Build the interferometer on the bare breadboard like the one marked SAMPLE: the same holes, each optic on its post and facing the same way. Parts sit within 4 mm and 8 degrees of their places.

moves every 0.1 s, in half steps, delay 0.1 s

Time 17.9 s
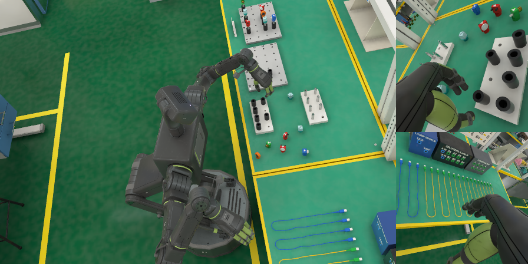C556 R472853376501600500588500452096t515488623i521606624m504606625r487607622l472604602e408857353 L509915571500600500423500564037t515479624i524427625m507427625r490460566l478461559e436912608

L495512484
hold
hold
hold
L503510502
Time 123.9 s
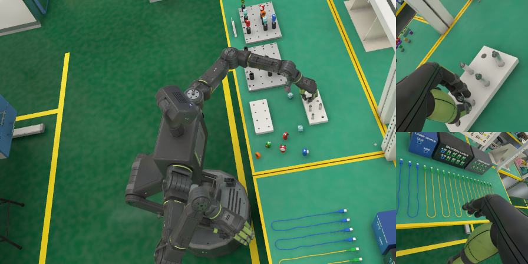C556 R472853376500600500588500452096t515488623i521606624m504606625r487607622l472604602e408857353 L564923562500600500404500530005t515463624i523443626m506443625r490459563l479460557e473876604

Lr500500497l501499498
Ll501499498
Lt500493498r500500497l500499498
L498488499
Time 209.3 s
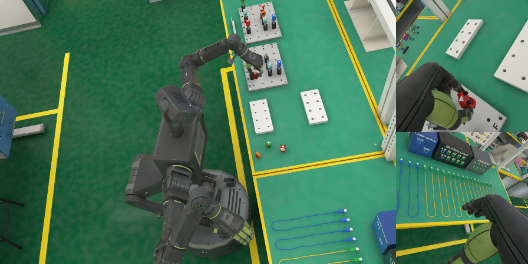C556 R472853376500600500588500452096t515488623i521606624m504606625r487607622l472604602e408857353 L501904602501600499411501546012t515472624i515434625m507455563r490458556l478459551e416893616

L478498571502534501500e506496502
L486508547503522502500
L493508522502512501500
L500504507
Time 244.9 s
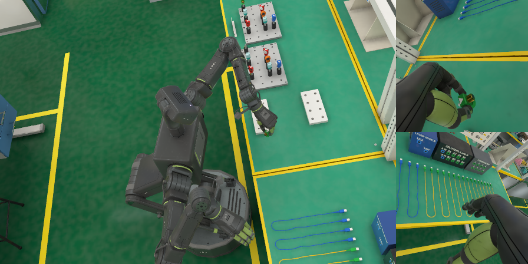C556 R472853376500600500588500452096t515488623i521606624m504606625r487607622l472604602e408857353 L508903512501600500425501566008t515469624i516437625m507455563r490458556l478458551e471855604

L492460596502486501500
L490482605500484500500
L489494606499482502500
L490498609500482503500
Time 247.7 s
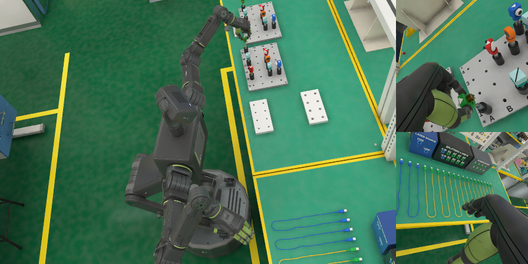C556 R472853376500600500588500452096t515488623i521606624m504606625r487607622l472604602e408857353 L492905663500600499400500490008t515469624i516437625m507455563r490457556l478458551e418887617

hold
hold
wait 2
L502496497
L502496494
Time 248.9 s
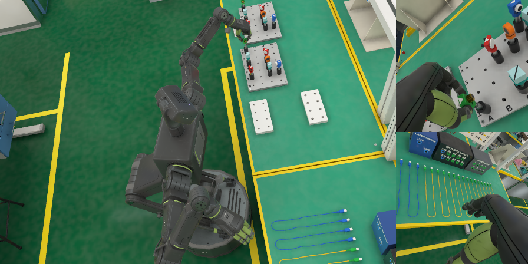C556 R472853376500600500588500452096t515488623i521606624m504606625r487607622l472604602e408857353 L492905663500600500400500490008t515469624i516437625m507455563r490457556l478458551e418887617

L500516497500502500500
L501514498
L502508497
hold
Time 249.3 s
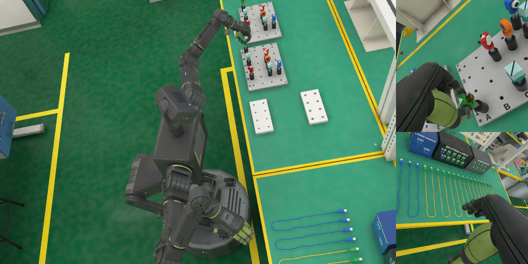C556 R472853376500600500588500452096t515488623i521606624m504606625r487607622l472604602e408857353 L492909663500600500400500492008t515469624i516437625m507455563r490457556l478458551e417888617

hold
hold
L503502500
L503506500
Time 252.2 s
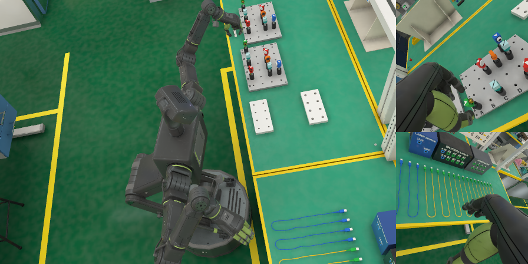C556 R472853376500600500588500452096t515488623i521606624m504606625r487607622l472604602e408857353 L480879649501600500400501492021t515478624i515428625m506457574r490460566l479461560e414883618

hold
hold
hold
hold
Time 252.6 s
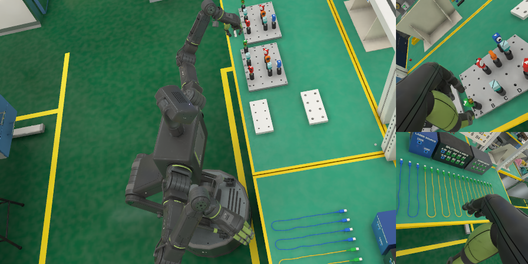C556 R472853376500600500588500452096t515488623i521606624m504606625r487607622l472604602e408857353 L480879649500600500400500492021t515478624i515428625m506457574r490460566l479461560e414883618

hold
hold
hold
hold
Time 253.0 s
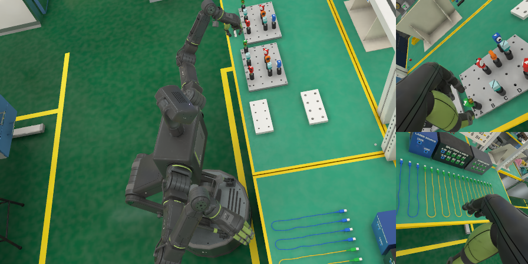C556 R472853376500600500588500452096t515488623i521606624m504606625r487607622l472604602e408857353 L480879649500600500400500492021t515478624i515428625m506457574r490460566l479461560e414883618

done
